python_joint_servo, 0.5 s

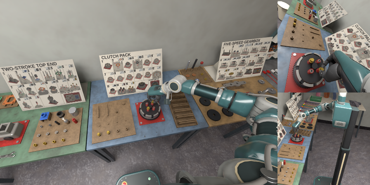R joints 49 59 -73 99 81 -40 -24, 503 -180 904, 0 -2 -100, 57 82 -1, 0, tips 15 35 124, 16 58 125, 7 44 65, -10 41 57, -21 40 52. Torso joints 814. Base. Head -11 53. Camera 125 -19 1527, 59 -11 -80, -19 -98 0
arm.servo_j([0.847, 1.038, -1.266, 1.723, 1.410, -0.704, -0.428])
arm.gripper.move(0.000)
arm.move_thumb(0.015, 0.035, 0.124)
arm.move_index(0.016, 0.058, 0.125)
arm.move_middle(0.007, 0.044, 0.065)
arm.move_ring(-0.010, 0.041, 0.057)
arm.move_little(-0.021, 0.040, 0.052)
torso.move(0.814)
base.move(0.000, 0.000, 0.000)
head.move(-0.192, 0.924)

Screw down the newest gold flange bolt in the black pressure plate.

arm.servo_j([0.404, 0.878, -0.792, 1.954, 0.446, -1.088, 0.773])
arm.move_thumb(0.017, 0.046, 0.121)
arm.move_index(0.017, 0.048, 0.122)
arm.move_middle(0.007, 0.044, 0.064)
arm.move_ring(-0.011, 0.042, 0.056)
arm.move_little(-0.022, 0.042, 0.051)
